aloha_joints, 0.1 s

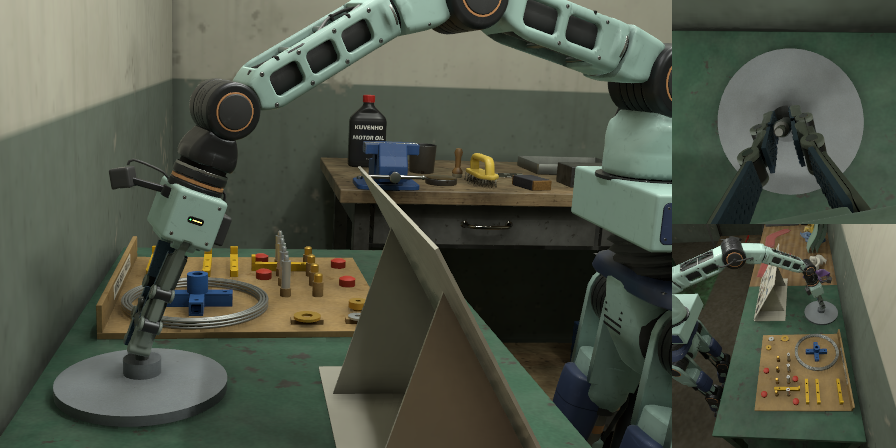R joints -17 69 5 51 -7 40 6, 757 241 920, 34 10 -94, 29 -96 0, 15. Torso joints 455. Base. Camera 640 1147 1249, -12 -97 -21, -99 11 4
[-0.291, 1.200, 0.081, 0.896, -0.129, 0.693, 0.098, 0.11, 0.455, 0.000, 0.000, 0.000]

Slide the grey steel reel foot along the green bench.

[-0.291, 1.192, 0.080, 0.902, -0.129, 0.694, 0.100, 0.00, 0.455, 0.000, 0.000, 0.000]
